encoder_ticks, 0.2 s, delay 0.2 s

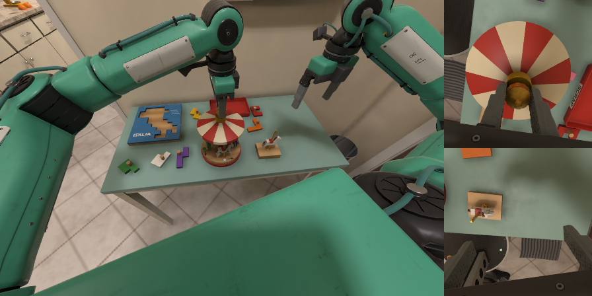R joints 67 84 -38 125 -74 115 -136, 385 -431 239, 0 0 -100, 0 -100 0, 110. L joints 94 -5 -75 88 93 -105 173, 467 -161 216, 0 1 -100, 98 -19 0, 28. Torso joints 516. Camera 123 -30 518, 55 -22 -81, -37 -93 0
2813,3000,1613,3474,1202,3355,500,110,3121,1993,1196,3048,3111,849,4015,28,516

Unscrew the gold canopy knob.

2813,3000,1613,3474,1202,3355,500,110,3136,1996,1183,3046,3127,862,4013,26,516
